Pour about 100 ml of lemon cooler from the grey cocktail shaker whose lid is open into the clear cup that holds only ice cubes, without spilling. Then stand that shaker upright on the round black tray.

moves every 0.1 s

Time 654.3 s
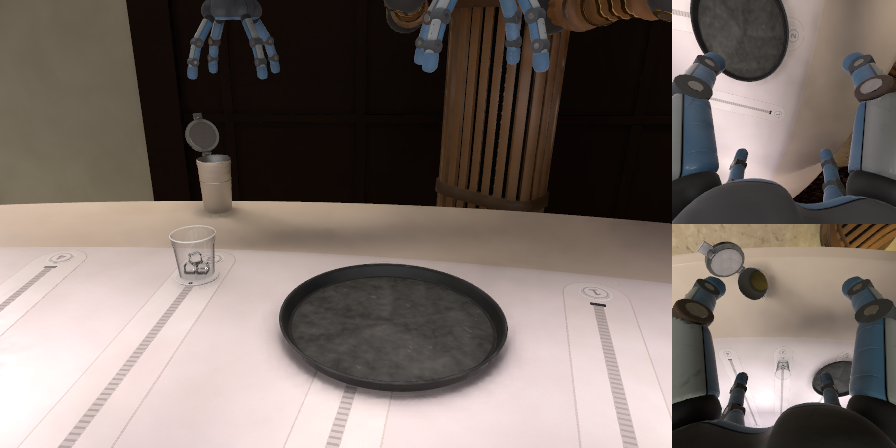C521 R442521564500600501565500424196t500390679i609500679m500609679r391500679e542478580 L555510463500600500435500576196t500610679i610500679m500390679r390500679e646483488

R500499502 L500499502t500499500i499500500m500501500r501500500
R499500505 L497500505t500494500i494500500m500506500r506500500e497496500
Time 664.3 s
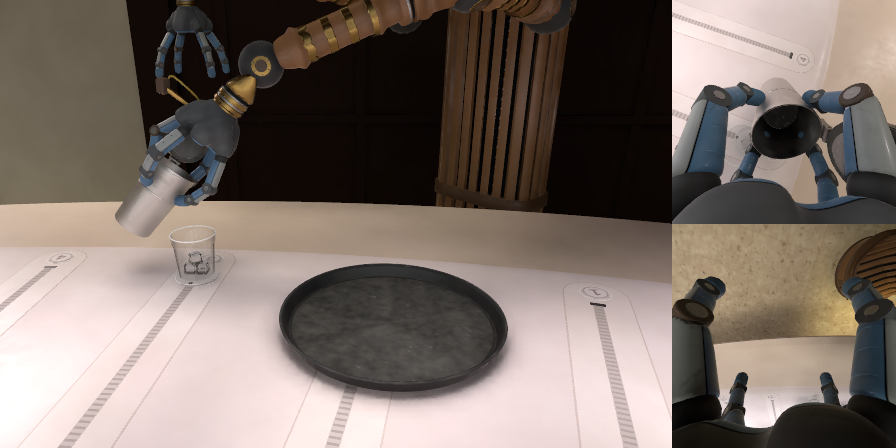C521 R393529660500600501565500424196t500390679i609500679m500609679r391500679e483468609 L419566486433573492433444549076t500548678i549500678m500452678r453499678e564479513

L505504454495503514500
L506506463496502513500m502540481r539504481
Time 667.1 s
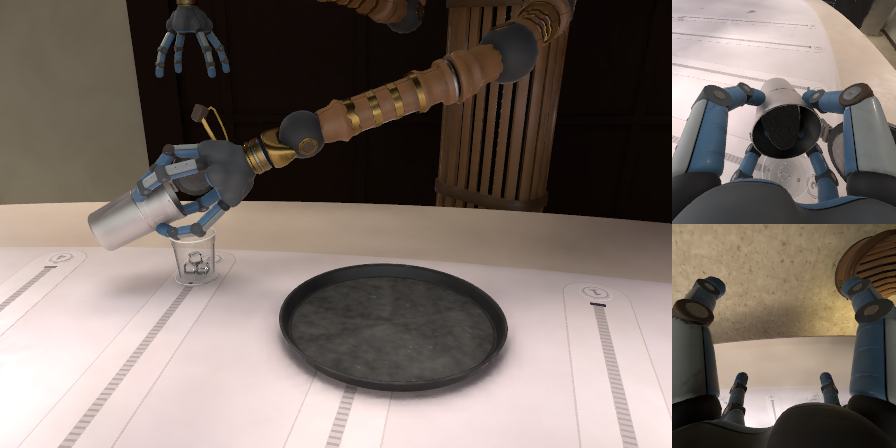C521 R393528660500600501565500424196t500390679i609500679m500609679r391500679e483468609 L421571465409538487462430561076t500548678i549500678m500453678r453500678e581510503

L504497504498500506500
L503496505
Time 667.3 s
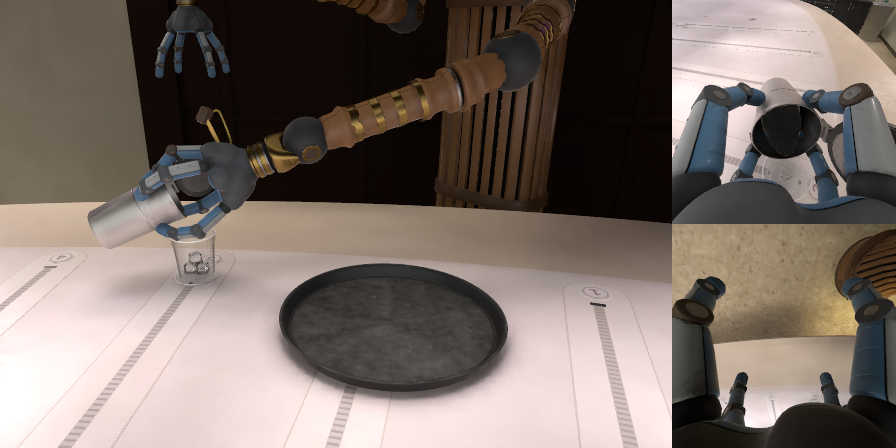C521 R393528660500600501565500424196t500390679i609500679m500609679r391500679e483468609 L421571466407535487465430562076t500548678i549500678m500453678r453500678e583514503

L504497504499500503500
L503496504499500504500
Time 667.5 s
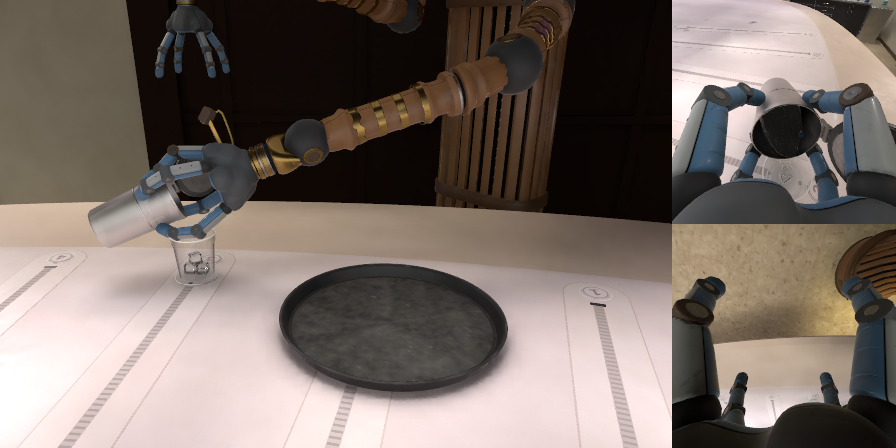C521 R393528660500600501565500424196t500390679i609500679m500609679r391500679e483468609 L422571465407534487466430562076t500548678i549500678m500453678r453500678e584515503

L503497504
L503495503499500503500
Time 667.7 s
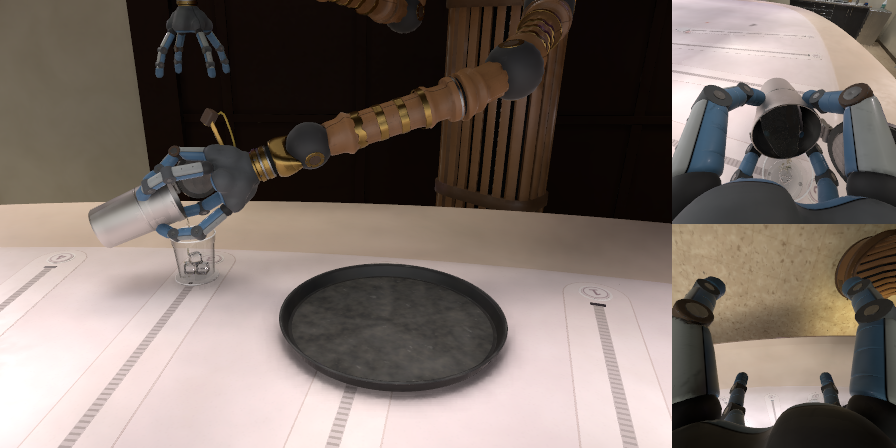C521 R393528660500600501565500424196t500390679i609500679m500609679r391500679e483468609 L422571465406532487467429563076t500548678i549500678m500453678r453500678e585518503

L503495504499500503500
L503496504500500503500
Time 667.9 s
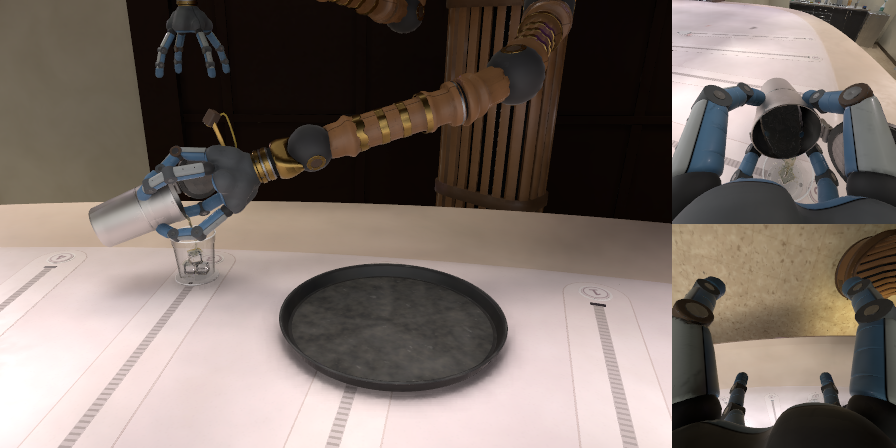C521 R393528660500600501565500424196t500390679i609500679m500609679r391500679e483468609 L422570465406530487468429563076t500548678i549500678m500453678r453500678e586520504

L502495504499500503500m505539481
L503497505499500503500
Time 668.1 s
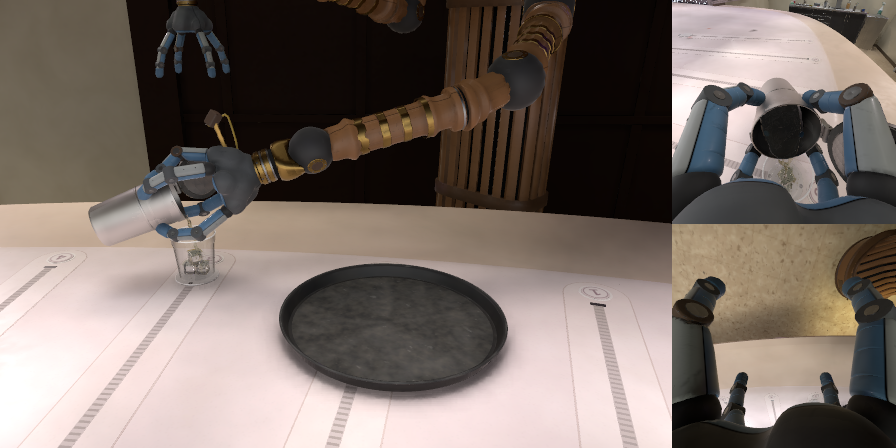C521 R393528660500600501565500424196t500390679i609500679m500609679r391500679e483468609 L422571466405529487470429564076t500548678i549500678m500453678r453500678e587523504

L502494504499500503500
L503496504499500503500
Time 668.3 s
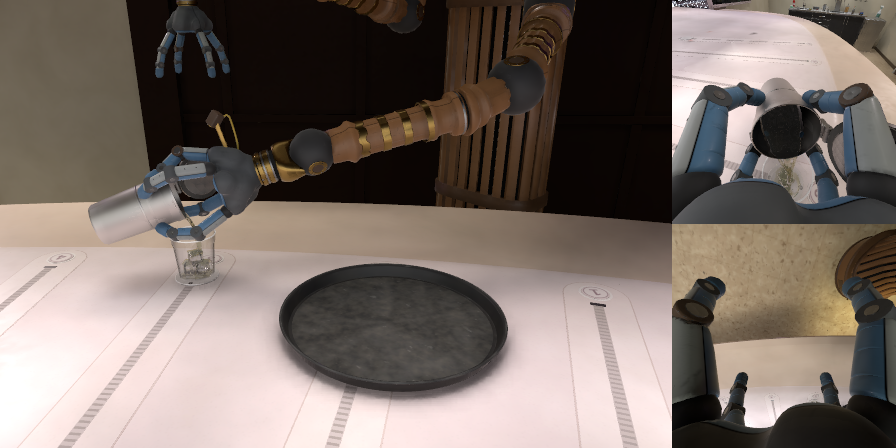C521 R393528660500600501565500424196t500390679i609500679m500609679r391500679e483468609 L422570466405527487471429564076t500548678i549500678m500453678r453500678e587525505

L503495504499500503500
L504496504499500503500
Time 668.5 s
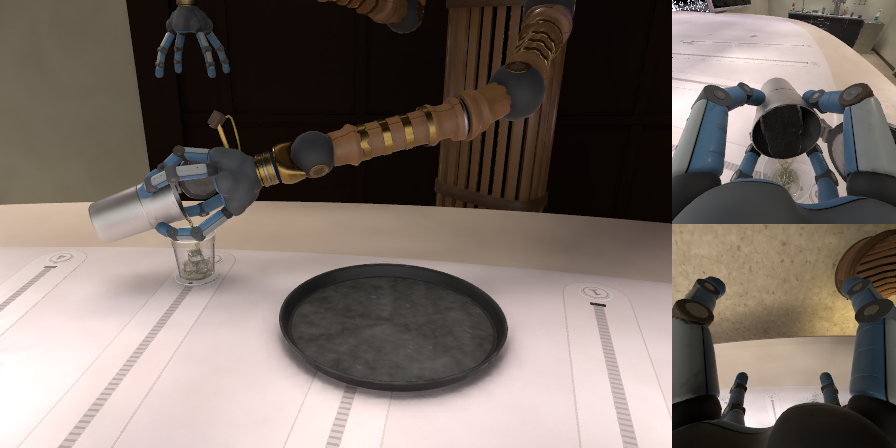C521 R393528660500600501565500424196t500390679i609500679m500609679r391500679e483468609 L422570466404525487472429564076t500548678i549500678m500453678r453500678e588528506

L503495503499500503500
L503496503499499503500
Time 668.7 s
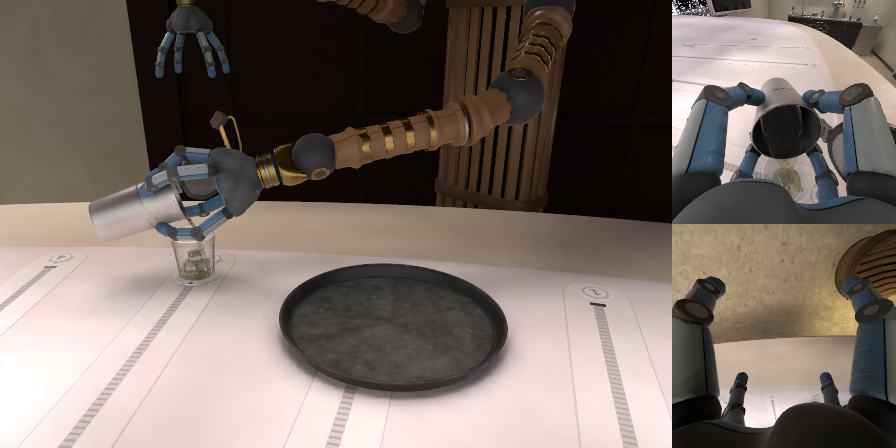C521 R393528660500600501565500424196t500390679i609500679m500609679r391500679e483468609 L422570466404524487473428565076t500548678i549500678m500453678r453500678e589531506

L503495504499499504500r538507482
hold
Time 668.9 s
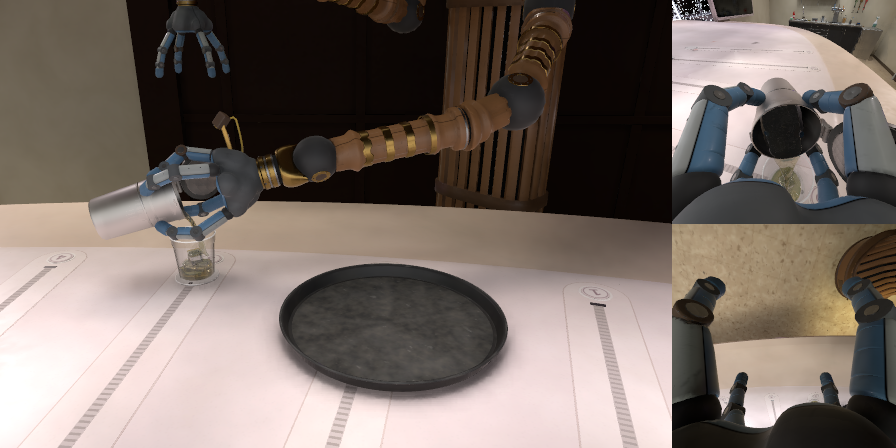C521 R393528660500600501565500424196t500390679i609500679m500609679r391500679e483468609 L423570466403522486475428565076t500548678i549500678m500453678r453500678e589533507

L504496504499500503500
L503493503499500504500
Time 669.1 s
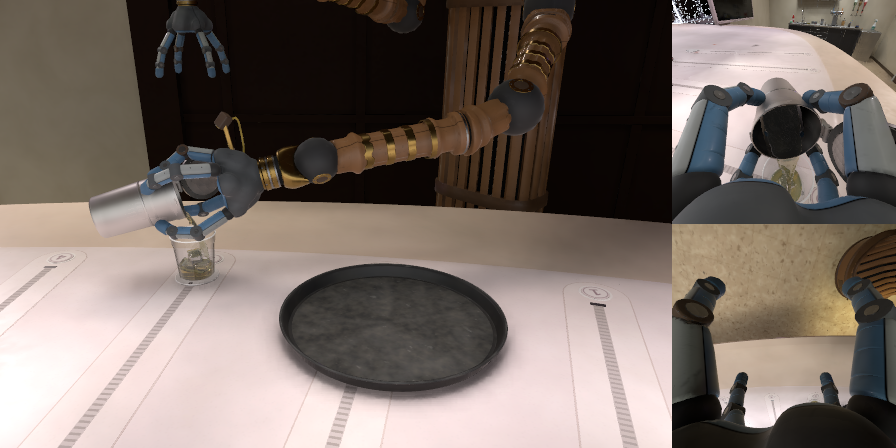C521 R393528660500600501565500424196t500390679i609500679m500609679r391500679e483468609 L423570466403520486476428565076t500548678i549500678m500453678r453500678e590536508

L504497504499500503500
L503496503
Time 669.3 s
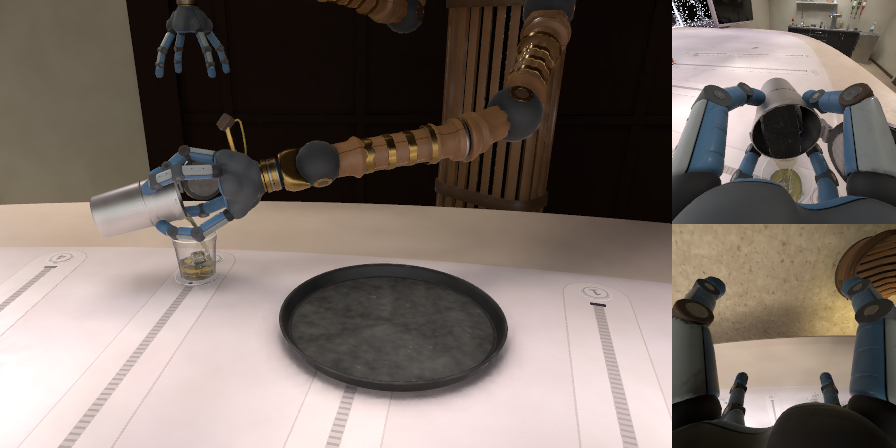C521 R393528660500600501565500424196t500390679i609500679m500609679r391500679e483468609 L423570466403518486477428566076t500548678i549500678m500453678r453500678e590539510

hold
hold
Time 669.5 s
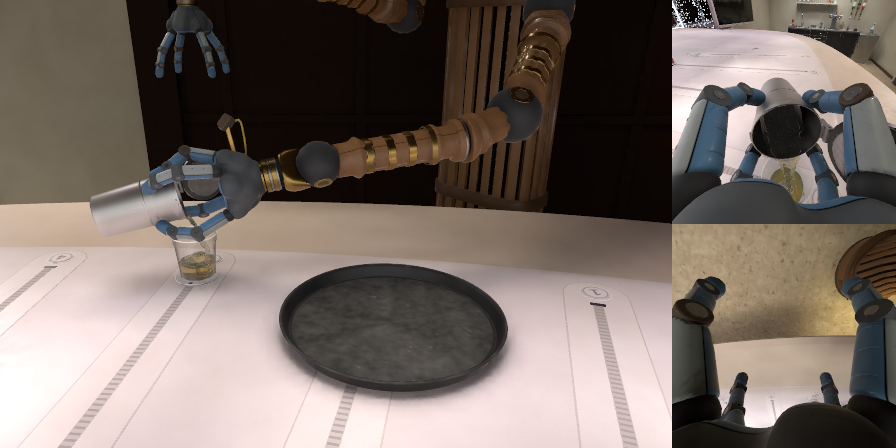C521 R393528660500600501565500424196t500390679i609500679m500609679r391500679e483468609 L423569466403518486477428566076t500548678i549500678m500453678r453500678e590540511

hold
hold
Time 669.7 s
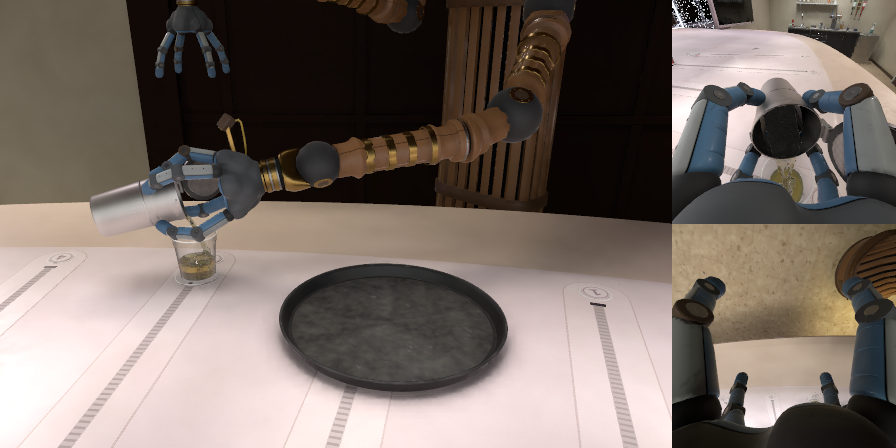C521 R393528660500600501565500424196t500390679i609500679m500609679r391500679e483468609 L423569466403518486477428566076t500548678i549500678m500453678r453500678e590540511

hold
hold
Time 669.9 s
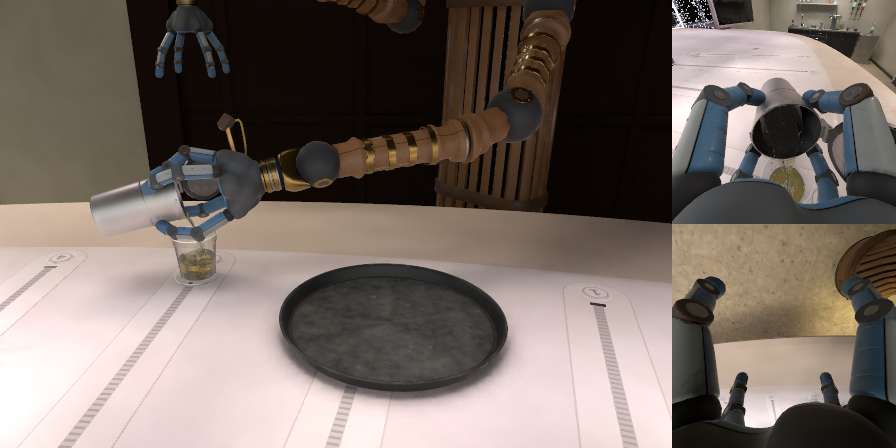C521 R393528660500600501565500424196t500390679i609500679m500609679r391500679e483468609 L423569466403518486477428566076t500548678i549500678m500453678r453500678e590540511

hold
L501496503501500499500
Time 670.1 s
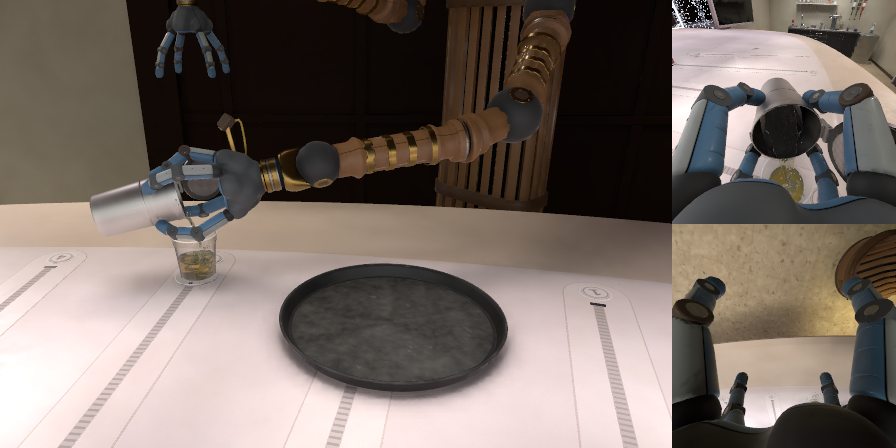C521 R393528660500600501565500424196t500390679i609500679m500609679r391500679e483468609 L423570466403518486477428566076t500548678i549500678m500453678r453500678e590540511

L500496503502500496500
L500496502502500493500
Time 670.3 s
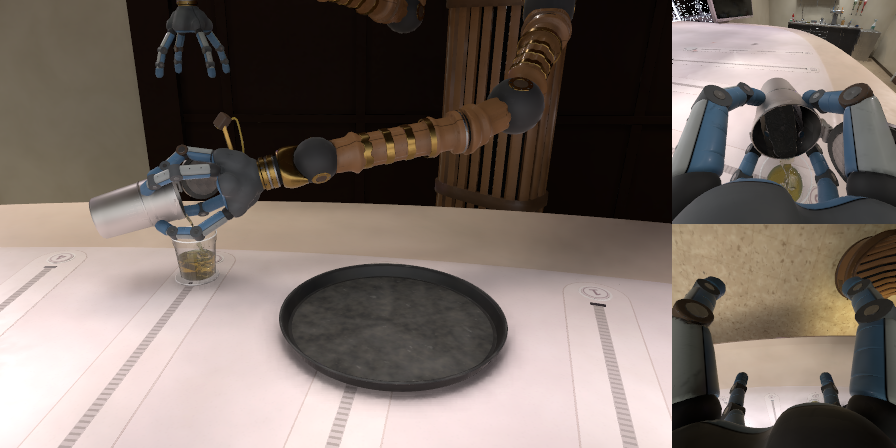C521 R393528660500600501565500424196t500390679i609500679m500609679r391500679e483468609 L422570467403521486475428565076t500548678i549500678m500453678r453500678e589535508

L499496501502500491500
L499494501503500490500i457499479m506539481
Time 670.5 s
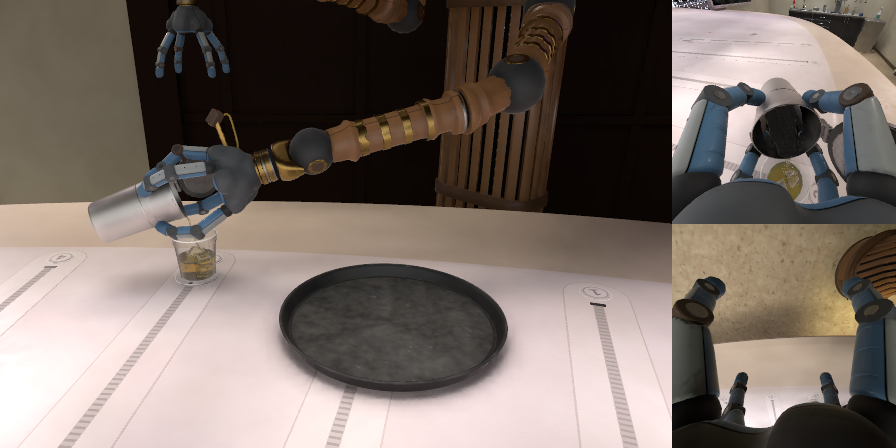C521 R393528660500600501565500424196t500390679i609500679m500609679r391500679e483468609 L422570466405527487471429564076t500548678i549500678m500453678r453500678e587524505

L499492501504500489500e478454496
L499491501504500488500
